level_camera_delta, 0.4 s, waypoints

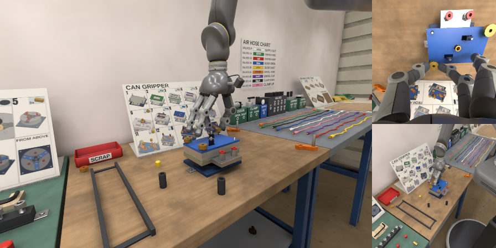R 100 134 560, -3 100 -1, -88 -3 -47, 18, tips 0 -22 176, 30 95 176, 0 19 178, -30 95 177. Base. Camera 241, -1 22 98, 100 6 0

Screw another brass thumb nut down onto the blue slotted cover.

R500505500500500500485t500508498i500500500m500488496r500500500 B500500500
